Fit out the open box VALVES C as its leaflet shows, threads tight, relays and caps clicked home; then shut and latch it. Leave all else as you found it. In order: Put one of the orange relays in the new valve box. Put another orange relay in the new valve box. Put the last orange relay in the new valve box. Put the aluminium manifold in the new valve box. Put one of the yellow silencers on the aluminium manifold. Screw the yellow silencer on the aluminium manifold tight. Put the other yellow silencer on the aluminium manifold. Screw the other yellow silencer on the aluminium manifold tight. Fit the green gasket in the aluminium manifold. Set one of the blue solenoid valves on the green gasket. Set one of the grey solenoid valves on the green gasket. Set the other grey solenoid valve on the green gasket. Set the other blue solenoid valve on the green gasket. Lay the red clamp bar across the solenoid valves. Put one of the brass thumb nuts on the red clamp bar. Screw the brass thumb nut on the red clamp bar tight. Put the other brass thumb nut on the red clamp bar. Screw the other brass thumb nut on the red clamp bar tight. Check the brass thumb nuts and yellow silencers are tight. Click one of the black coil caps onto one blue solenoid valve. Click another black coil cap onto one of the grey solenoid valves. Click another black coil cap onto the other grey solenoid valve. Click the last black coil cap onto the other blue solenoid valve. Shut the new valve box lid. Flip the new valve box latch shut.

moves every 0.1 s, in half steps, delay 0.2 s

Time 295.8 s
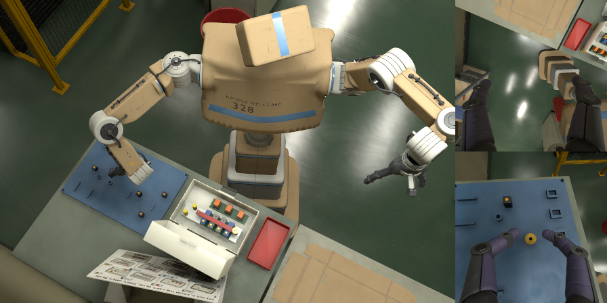C564 R388912438453580536559498581035t500474646i500526646e404813428 L615798372500600500400500508126t500575646i500426647e604740426

R494476505465500456500e456492677
R495478506469500459500e482500650
R496480505474500465500e497502610
R498484503479500474500e503500572
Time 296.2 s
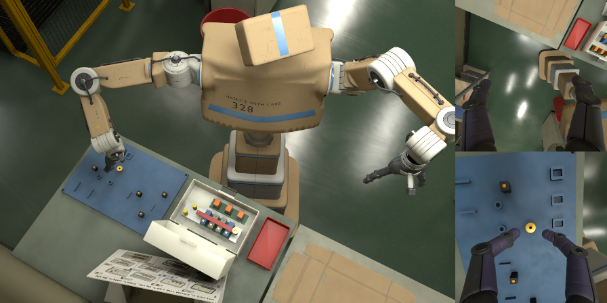C564 R388908439484598513558499581035t500474646i500526646e387807466 L615798372500600500400500508126t500575646i500426647e604741426

R498490503488500486500
hold
R502498501498500499500
hold
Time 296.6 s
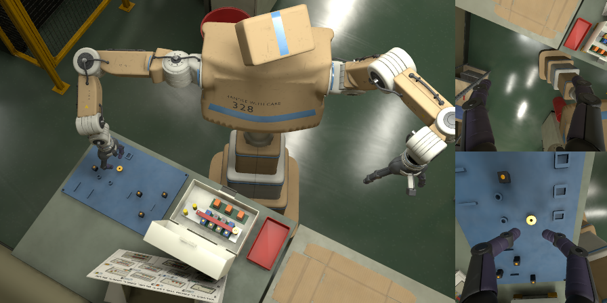C564 R388906439500600500558500582035t500474646i500526646e387807484 L615798372500600500400500508126t500575646i500426647e604741426

hold
hold
R503518502500490500500
R505538504500480500500
R503544502499478502500
